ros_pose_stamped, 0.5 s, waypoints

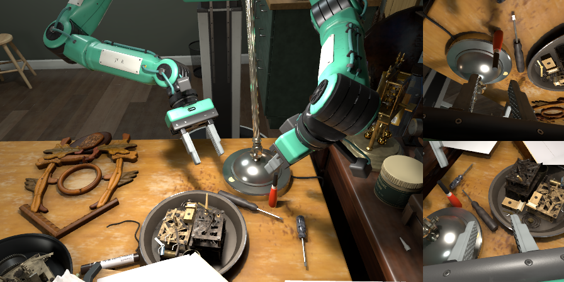R 663 -19 851, 68 40 -62, 52 -86 0, 49. L 720 133 878, -38 -29 -88, 61 -79 0, 44. Camera 1172 27 1293, -78 -6 -62, -4 100 -4
right_pose: {position: {x: 0.6632, y: -0.0190, z: 0.8509}, orientation: {x: -0.866, y: -0.242, z: -0.423, w: 0.115}}
right_gripper: {position: 0.0493}
left_pose: {position: {x: 0.7201, y: 0.1329, z: 0.8779}, orientation: {x: 0.917, y: 0.314, z: -0.233, w: 0.079}}
left_gripper: {position: 0.0444}

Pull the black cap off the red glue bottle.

right_pose: {position: {x: 0.6634, y: -0.0189, z: 0.8498}, orientation: {x: -0.866, y: -0.242, z: -0.423, w: 0.116}}
left_pose: {position: {x: 0.7195, y: 0.1311, z: 0.8649}, orientation: {x: 0.917, y: 0.314, z: -0.233, w: 0.078}}
left_gripper: {position: 0.0314}
